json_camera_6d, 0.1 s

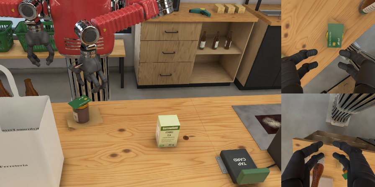R -444 -148 1054, -5 80 60, 94 -16 29, 24, tips 18 -20 147, 18 20 147, -18 20 146, -18 -20 147. L -202 -26 954, -6 80 60, -74 -43 51, 51, tips 18 34 134, 18 -33 133, -18 -34 133, -18 34 133. Camera 730, 5 -80 -60
{"right": {"position": [-0.444, -0.148, 1.054], "rotation": [-0.328, -0.584, 0.742, 0.943, -0.161, 0.291], "gripper": 0.024, "thumb": [0.018, -0.020, 0.147], "index": [0.018, 0.020, 0.147], "middle": [-0.018, 0.020, 0.146], "ring": [-0.018, -0.020, 0.147]}, "left": {"position": [-0.202, -0.026, 0.954], "rotation": [-0.666, 0.416, -0.619, -0.744, -0.434, 0.509], "gripper": 0.051, "thumb": [0.018, 0.034, 0.134], "index": [0.018, -0.033, 0.133], "middle": [-0.018, -0.034, 0.133], "ring": [-0.018, 0.034, 0.133]}}

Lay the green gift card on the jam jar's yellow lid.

{"right": {"position": [-0.444, -0.148, 1.053], "rotation": [-0.328, -0.584, 0.742, 0.943, -0.161, 0.291], "gripper": 0.024, "thumb": [0.018, -0.020, 0.147], "index": [0.018, 0.020, 0.147], "middle": [-0.018, 0.021, 0.147], "ring": [-0.018, -0.020, 0.147]}, "left": {"position": [-0.161, -0.051, 0.955], "rotation": [-0.666, 0.420, -0.616, -0.744, -0.435, 0.508], "gripper": 0.052, "thumb": [0.018, 0.034, 0.134], "index": [0.018, -0.034, 0.133], "middle": [-0.018, -0.034, 0.133], "ring": [-0.018, 0.034, 0.133]}}
